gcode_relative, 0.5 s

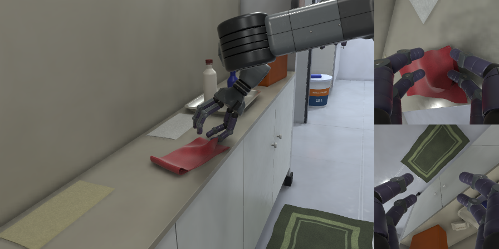R 644 -39 1124, 0 0 -100, 0 100 0, 79, tips 22 -49 176, 22 49 176, -22 49 176, -22 -49 176. L 547 530 888, 10 67 -74, 5 -74 -67, 44, tips 22 32 176, 22 -31 176, -22 -32 176, -22 32 176. Camera -434 884 1320, 89 -26 -36, -31 -95 -7

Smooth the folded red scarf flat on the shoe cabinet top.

T1 G91 G1 X0.0 Y0.0 Z0.0 A0.0 B0.0 C0.0 S79.9
T2 G91 G1 X2.1 Y-15.2 Z27.4 A0.0 B0.0 C-0.3 S28.2
T2 M100 (thumb) 0.0 -8.0 -0.2
T2 M100 (index) 0.0 7.9 -0.9
T2 M100 (middle) 0.0 8.5 -0.6
T2 M100 (ring) 0.0 -8.4 -0.6
